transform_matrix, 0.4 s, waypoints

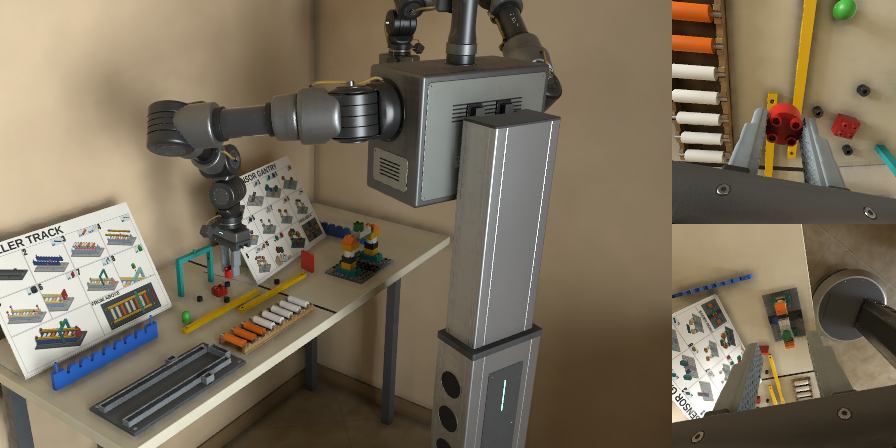R 520 -200 503, 0 0 -100, -91 -41 0, 41. L 422 387 128, 1 0 -100, 97 24 1, 30. Base. Camera -1031 998 855, 79 -50 -36, -53 -85 2
right matrix: 0.408 -0.913 -0.001 0.520 -0.913 -0.408 -0.002 -0.200 0.001 0.001 -1.000 0.503; gripper: 0.041
left matrix: -0.243 0.970 0.009 0.422 0.970 0.243 0.004 0.387 0.002 0.010 -1.000 0.128; gripper: 0.030
base: 0.000 0.000 0.000

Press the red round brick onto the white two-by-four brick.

right matrix: 0.408 -0.913 -0.001 0.521 -0.913 -0.408 -0.001 -0.200 0.001 0.001 -1.000 0.503
left matrix: -0.307 0.952 0.005 0.450 0.952 0.307 0.002 0.238 0.001 0.005 -1.000 0.183; gripper: 0.000
